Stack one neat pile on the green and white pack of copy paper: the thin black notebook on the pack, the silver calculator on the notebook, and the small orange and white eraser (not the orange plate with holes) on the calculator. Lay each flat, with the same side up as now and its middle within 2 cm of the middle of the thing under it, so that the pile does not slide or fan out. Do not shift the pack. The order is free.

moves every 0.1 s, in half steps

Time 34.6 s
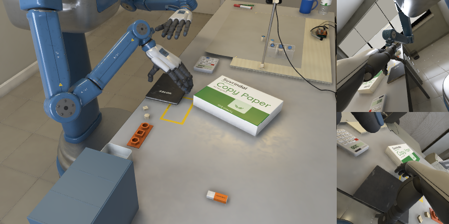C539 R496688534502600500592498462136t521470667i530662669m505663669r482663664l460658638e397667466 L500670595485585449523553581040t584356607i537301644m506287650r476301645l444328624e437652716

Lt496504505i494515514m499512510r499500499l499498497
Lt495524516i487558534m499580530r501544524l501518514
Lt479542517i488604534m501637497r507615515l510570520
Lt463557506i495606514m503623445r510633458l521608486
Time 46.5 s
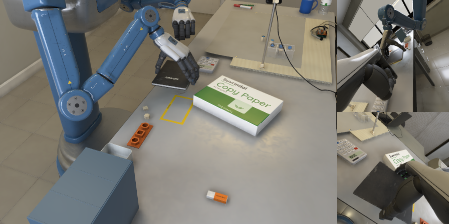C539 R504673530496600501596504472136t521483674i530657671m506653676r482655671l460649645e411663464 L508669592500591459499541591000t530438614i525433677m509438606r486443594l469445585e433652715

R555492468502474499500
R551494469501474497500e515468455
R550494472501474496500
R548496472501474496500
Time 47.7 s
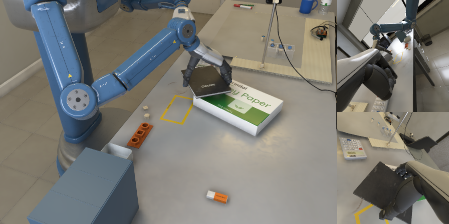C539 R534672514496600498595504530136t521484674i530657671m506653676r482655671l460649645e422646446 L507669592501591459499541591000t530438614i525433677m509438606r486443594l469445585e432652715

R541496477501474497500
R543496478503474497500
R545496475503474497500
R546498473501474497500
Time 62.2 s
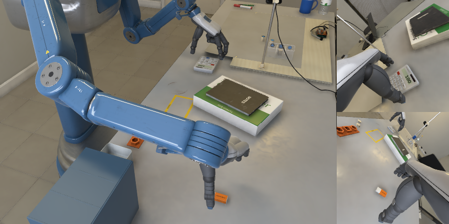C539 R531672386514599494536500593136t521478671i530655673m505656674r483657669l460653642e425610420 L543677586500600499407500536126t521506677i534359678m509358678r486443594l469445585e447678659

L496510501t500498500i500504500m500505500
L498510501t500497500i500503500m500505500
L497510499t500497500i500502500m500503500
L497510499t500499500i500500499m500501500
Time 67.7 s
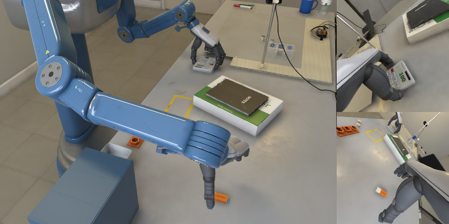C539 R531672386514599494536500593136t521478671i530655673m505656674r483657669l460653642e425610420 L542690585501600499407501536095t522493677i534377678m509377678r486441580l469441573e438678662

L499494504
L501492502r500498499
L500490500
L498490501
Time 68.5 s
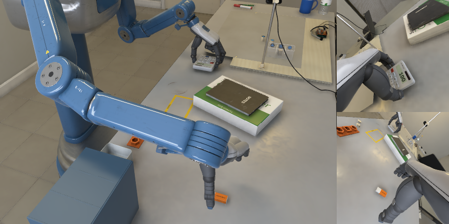C539 R531672386514599494536500593136t521478671i530655673m505656674r483657669l460653642e425610420 L542688585501600499407502536095t522493677i534377678m509377678r486439579l469440572e439678662

L499492503
hold
hold
hold
L500496500500504500500
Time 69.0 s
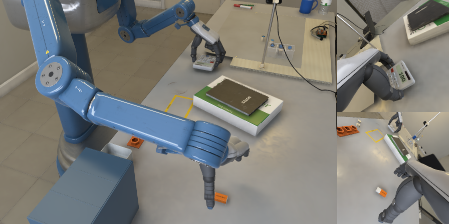C539 R531672386514599494536500593136t521478671i530655673m505656674r483657669l460653642e425610420 L542687585501600499407502536095t522493677i534377678m509377678r486439579l469440572e439678662

L499494498500510500500
L500494494500514500500
L499492492500518500500
L501490489501524502500
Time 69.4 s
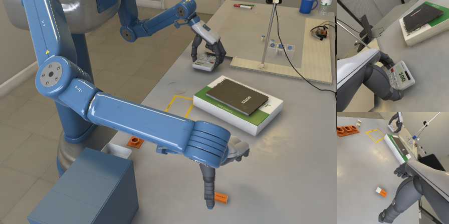C539 R531672386514599494536500593136t521478671i530655673m505656674r483657669l460653642e425610420 L542686584501600499411501545095t522493677i534377678m509377678r486439579l469440572e442678664

L503490489501528502500
L505490488498530501500
L502490487498530501500
L502488487498528501500
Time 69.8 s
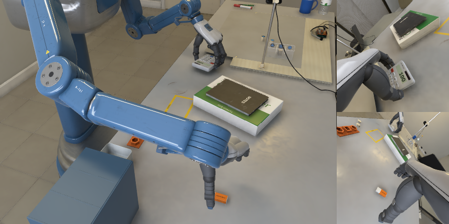C539 R531672386514599494536500593136t521478671i530655673m505656674r483657669l460653642e425610420 L543685581501600500422501562095t522493677i534377678m509377678r486439579l469440572e451675669

L501488485498528501500
L503490484498528501500
L503490482498530501500
L503490482498528501500
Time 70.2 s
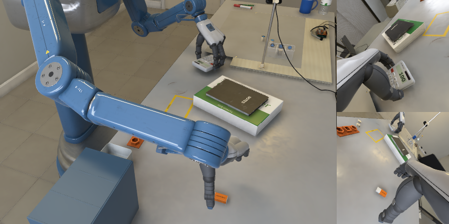C539 R531672386514599494536500593136t521478671i530655673m505656674r483657669l460653642e425610420 L543683577500600500436500577095t522493677i534377678m509377678r486439579l469440572e459673672

L503490484498524501500
L502490487498518501500
L501492491498516501500
L501494496498512501500
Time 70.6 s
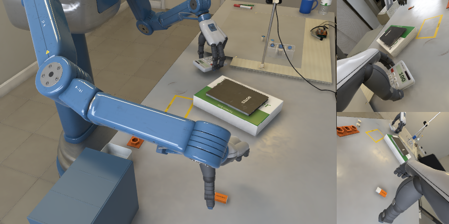C539 R531672386514599494536500593136t521478671i530655673m505656674r483657669l460653642e424610420 L544682574500600500449500586095t522493677i534377678m509377678r486439579l469440572e465671673

L501496497498508501500
L499496498
hold
hold
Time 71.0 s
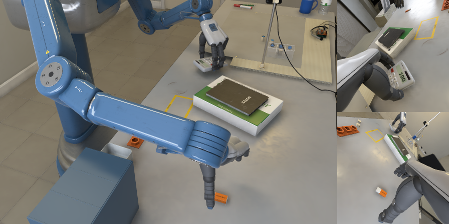C539 R531672386514599494536500593136t521478671i530655673m505656674r483657669l460653642e424610420 L544681573500600499452501588095t522493677i534377678m509377678r486439579l469440572e467670673

hold
L502488499500504500500
L503478495500508500500
L505464488498514501500
L506456479498518501500e547490477
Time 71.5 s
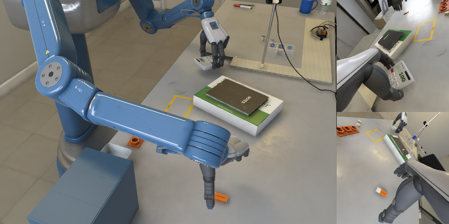C539 R531672386514599494536500593136t521478671i530655673m505656674r483657669l460653642e424610420 L545678571500600499457501590095t522493677i534377678m509377678r486439579l469440572e471669672

L509454470500522500500
L513460460500528500500
L514470451498530501500
L517480446498530501500
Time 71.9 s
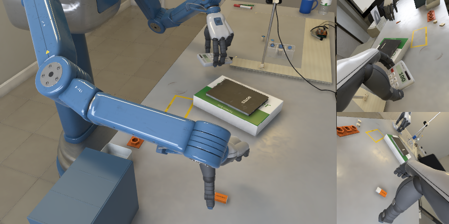C539 R531672386514599494536500593136t521478671i530655673m505656674r483657669l460653642e424610420 L547670563500600499475501597095t522493677i534377678m509377678r486439579l469440572e483665666

L515486443498530501500
L515488441498530501500
L514492439498530501500
L516496438497530499500e547480437
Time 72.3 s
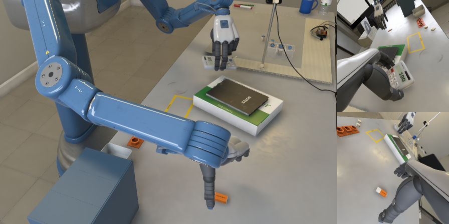C539 R531672386514599494536500593136t521478671i530655673m505656674r483657669l460653642e424610419 L551669550499600500496500600095t522493677i534377678m509377678r486439579l469440572e495661656

L516496438497530499500
L514494437497530499500
L514494437497530499500
L514496437497530499500
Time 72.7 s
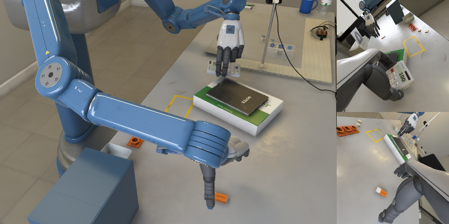C539 R531672386514599494536500593136t521478671i530655673m505656674r483657669l460653642e424610419 L554668537499600499519501598095t522493677i534377678m509377678r486439579l469440572e504656643

L514498437498530501500
L512496438498530501500
L514496437497530499500t502483500i499507500m499509499e549450442
L513494435497530499500e555440447
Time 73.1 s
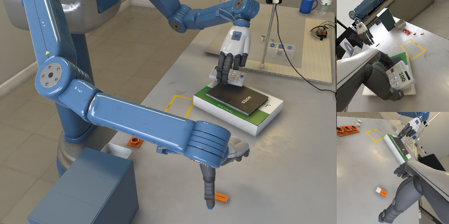C539 R531672386514599494536500593136t521478671i530655673m505656674r483657669l460653642e424610419 L557669523498600500540501591095t522493677i534377678m509377678r486439579l469440572e513648630

L517494436497530499500e557430448
L515496434497528499500e547434437
L516498438497526499500
L512500444497522499500
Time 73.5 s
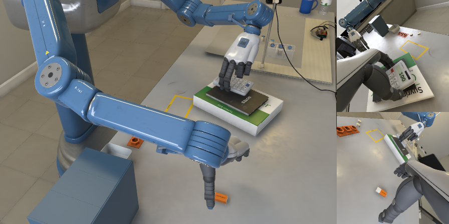C539 R531672386514599494536500593136t521478671i530655673m505656674r483657669l460653642e424610419 L560669509498600500559501581095t523493677i533377678m508377678r486439579l469440572e523635618

L508504453497518499500
L504508465497512499500
L503510476497508499500t499483500
L504506486499506498500
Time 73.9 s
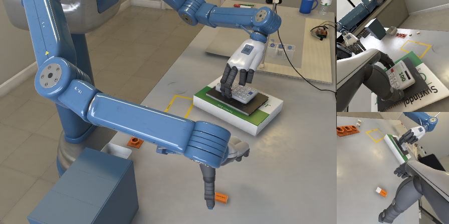C539 R531672386514599494536500593136t521478671i530655673m505656674r483657669l460653642e424610419 L562671501498600500567502574095t523493677i533377678m508377678r486439579l469440572e524629608

L500502494499504498500
hold
hold
L499496503
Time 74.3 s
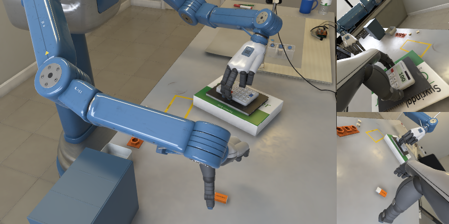C539 R531672386514599494536500593136t521478671i530655673m505656674r483657669l460653642e424610419 L562672500499600500568501573095t522493677i533377678m508377678r486439579l469440572e524629606

hold
L499500504
L499502504
L500504506
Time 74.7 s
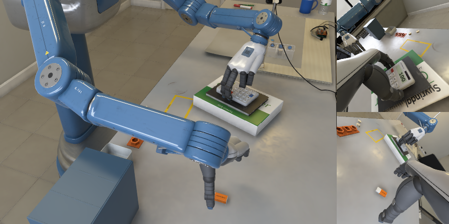C539 R531672386514599494536500593136t521478671i530655673m505656674r483657669l460653642e424610419 L563672500499600500568501573095t522493677i533377678m508377678r486439579l469440572e524629606

L500504506
L500504506
L499502504
L499500503
